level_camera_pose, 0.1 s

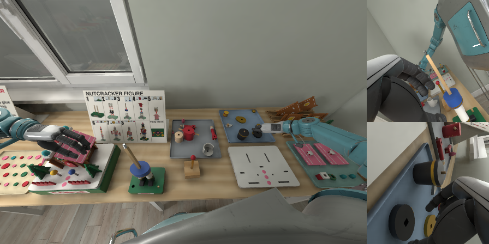R 458 575 453, 8 81 58, -99 0 14, 37, tips 15 11 124, 15 83 126, 6 44 74. L -342 364 193, 54 82 -19, -84 53 -11, 43, tips 15 -18 124, 24 -76 126, 7 -76 126. Base. Head -16 48. Camera 625, 0 74 67, 100 0 0
R614644363508581558401500514037t500500500i500500500m500500500 L414591298554582481416553489043t500500500i500500500m500500500 B500500500 E500500

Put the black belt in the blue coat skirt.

R615648363507581558401499513038
